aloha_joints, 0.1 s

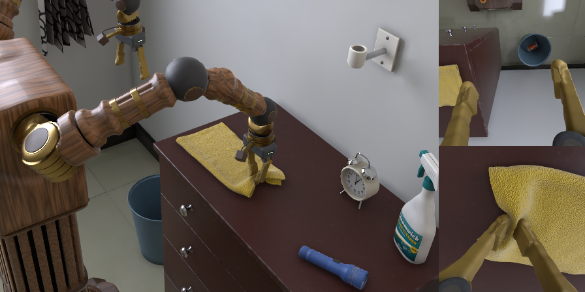R joints 123 17 11 77 -26 -48 7, 555 -302 896, -1 -1 -100, -4 100 -1, 7. L joints 138 29 51 110 -54 -68 72, 418 143 1046, 0 -1 -100, -23 97 -1, 100. Torso joints 380. Camera -230 -1236 1943, 45 64 -62, 83 -56 3
[2.406, 0.512, 0.883, 1.922, -0.941, -1.190, 1.264, 1.00, 2.141, 0.288, 0.193, 1.346, -0.445, -0.838, 0.123, 0.07, 0.380]

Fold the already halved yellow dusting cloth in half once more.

[2.406, 0.512, 0.883, 1.922, -0.941, -1.190, 1.264, 1.00, 2.162, 0.276, 0.189, 1.356, -0.443, -0.847, 0.138, 0.05, 0.380]
